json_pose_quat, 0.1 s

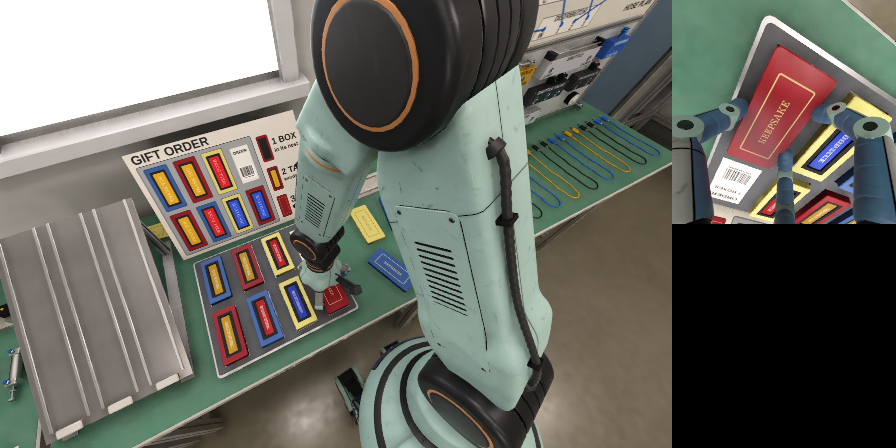R 274 87 856, 1 0 -100, 4 100 0, 68, tips 0 -48 147, 33 20 146, -33 21 146. Base. Head -28 56. Camera 35 176 1516, 49 -26 -83, -47 -88 0
{"arm": {"position": [0.274, 0.087, 0.856], "rotation": [0.003, 0.021, 1.000, 0.001], "gripper": 0.068, "thumb": [0.000, -0.048, 0.147], "index": [0.033, 0.020, 0.146], "middle": [-0.033, 0.021, 0.146]}, "base": [0.000, 0.000, 0.000], "head": [-0.490, 0.977]}

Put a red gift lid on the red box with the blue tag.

{"arm": {"position": [0.274, 0.087, 0.853], "gripper": 0.053, "thumb": [0.000, -0.034, 0.145], "index": [0.032, 0.011, 0.145], "middle": [-0.032, 0.011, 0.145]}}
